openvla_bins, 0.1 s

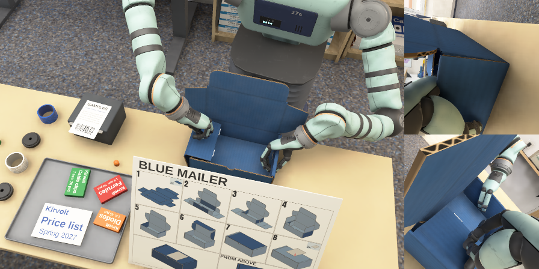R -9 3 1020, -1 55 83, 97 22 -14, 0, tips 14 50 96, 18 53 102, 4 30 99. L 197 93 1039, -16 88 45, 97 23 -10, 4, tips 9 -35 102, 17 -51 103, 4 -52 103. Base. Camera 1717, 2 -54 -84

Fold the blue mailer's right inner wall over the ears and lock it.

128 128 128 128 128 128 0 128 128 128 128 128 128 128 128 128 128 128 128 128 128 128 0 128 128 128 128 128 128 128 128 128 128 128 128
